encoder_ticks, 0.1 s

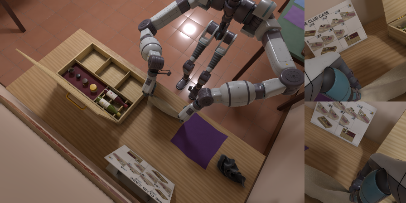R joints 73 31 -44 99 41 -88 46, 794 -110 967, -12 13 -98, 99 0 -13, 0, tips 21 45 154, 30 61 154, 6 60 154. L joints 121 43 -113 97 70 -50 66, 800 143 965, -13 -14 -98, -99 4 13, 0, tips 21 -46 155, 30 -63 155, 5 -60 154. Torso joints 481. Base. Camera 1327 168 2197, -37 -18 -91, -59 81 8
2882,2403,1547,3170,2510,1045,2573,0,21,45,154,30,61,154,6,60,154,3429,2535,763,3156,2848,1482,2795,0,21,-46,155,30,-63,155,5,-60,154,481,0,0,2048

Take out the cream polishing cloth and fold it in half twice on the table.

2891,2405,1553,3185,2497,1043,2582,0,23,60,149,29,52,151,6,57,152,3440,2545,774,3173,2822,1475,2816,0,22,-63,149,29,-52,151,6,-56,153,481,0,0,2048
